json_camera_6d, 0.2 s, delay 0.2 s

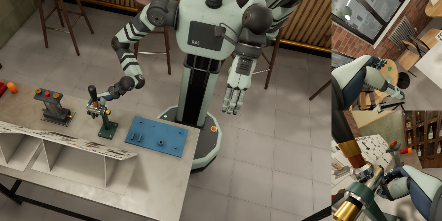R -324 12 1214, -31 94 -16, -95 -28 16, 24, tips 13 21 104, 20 58 106, 6 58 105, -8 33 55. L 171 -42 737, -4 57 82, 27 -79 56, 81, tips 13 10 103, 18 -89 104, 3 -89 105, -11 -90 102. Base. Camera 1126, 4 -57 -82
{"right": {"position": [-0.324, 0.012, 1.214], "rotation": [-0.102, -0.197, -0.975, -0.946, -0.284, 0.156], "gripper": 0.024, "thumb": [0.013, 0.021, 0.104], "index": [0.020, 0.058, 0.106], "middle": [0.006, 0.058, 0.105], "ring": [-0.008, 0.033, 0.055]}, "left": {"position": [0.171, -0.042, 0.737], "rotation": [-0.963, -0.242, 0.117, 0.266, -0.788, 0.555], "gripper": 0.081, "thumb": [0.013, 0.010, 0.103], "index": [0.018, -0.089, 0.104], "middle": [0.003, -0.089, 0.105], "ring": [-0.011, -0.090, 0.102]}, "base": [0.000, 0.000, 0.000]}

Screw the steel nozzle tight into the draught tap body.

{"right": {"position": [-0.325, 0.012, 1.215], "rotation": [-0.096, -0.200, -0.975, -0.940, -0.304, 0.155], "gripper": 0.024, "thumb": [0.013, 0.021, 0.104], "index": [0.020, 0.058, 0.106], "middle": [0.006, 0.058, 0.105], "ring": [-0.008, 0.033, 0.056]}, "left": {"position": [0.171, -0.043, 0.737], "rotation": [-0.963, -0.242, 0.117, 0.266, -0.788, 0.555], "gripper": 0.081, "thumb": [0.013, 0.010, 0.103], "index": [0.018, -0.089, 0.104], "middle": [0.003, -0.089, 0.105], "ring": [-0.011, -0.090, 0.102]}, "base": [0.000, 0.000, 0.000]}
